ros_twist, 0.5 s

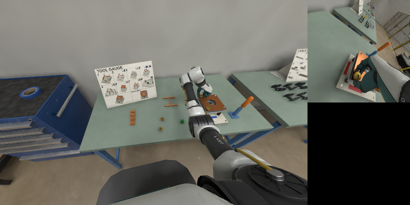R 529 -481 963, 1 0 -100, -20 -98 0, 19, tips 14 28 124, 23 63 125, 6 62 125, -10 42 57, -22 41 52. Base. Head -12 48. Camera 74 -21 1502, 65 -14 -75, -21 -98 0

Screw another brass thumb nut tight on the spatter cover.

twist: {linear: {x: -0.001, y: 0.001, z: 0.001}, angular: {x: 0.01, y: 0.00, z: -0.36}}
gripper: {position: 0.005}
thumb: {thumb_x: 0.000, thumb_y: 0.000, thumb_z: 0.000}
index: {index_x: 0.000, index_y: 0.000, index_z: 0.000}
middle: {middle_x: 0.000, middle_y: 0.000, middle_z: 0.000}
ring: {ring_x: 0.000, ring_y: 0.000, ring_z: 0.000}
little: {little_x: 0.000, little_y: 0.000, little_z: 0.000}
cmd_vel: {linear: {x: 0.000, y: 0.000}, angular: {z: 0.000}}
head: {pan: 0.00, tilt: 0.00}
